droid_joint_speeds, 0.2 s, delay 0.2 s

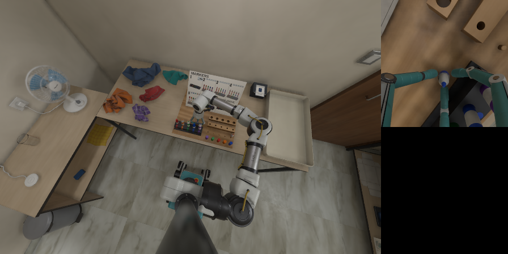R joints 96 12 -101 82 -88 80 63, 531 82 27, 0 0 -100, -99 -10 0, 28, tips 0 -21 200, 18 10 200, -17 10 200. Torso joints 279. Base. Camera 116 13 998, 34 11 -93, 29 -96 0

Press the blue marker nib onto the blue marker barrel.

[0.00, 0.00, 0.00, 0.00, 0.00, 0.00, 0.00, 0.89, 0.000, 0.029, -0.002, -0.030, -0.017, -0.001, 0.020, -0.009, 0.000, 0.000, 0.000, 0.000, 0.00]
